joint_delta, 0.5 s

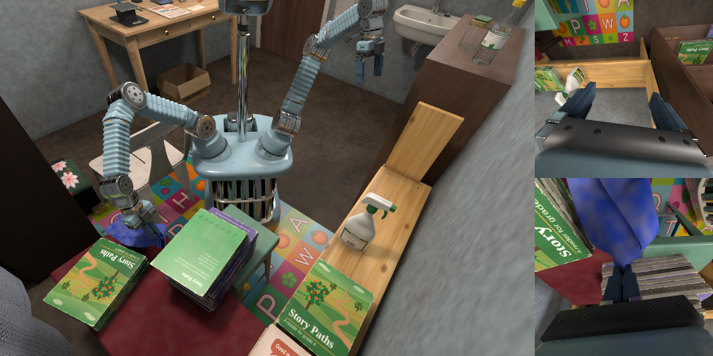R joints 47 29 33 94 -15 49 -67, 547 -354 589, 23 33 -92, -82 58 0, 7. L joints -4 -27 -3 74 -33 110 10, 206 452 1010, 29 17 -94, -50 87 0, 94. Torso joints 253. Camera 1108 -85 1476, -66 14 -73, 13 99 7

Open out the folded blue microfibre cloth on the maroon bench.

R483535491510489453513499
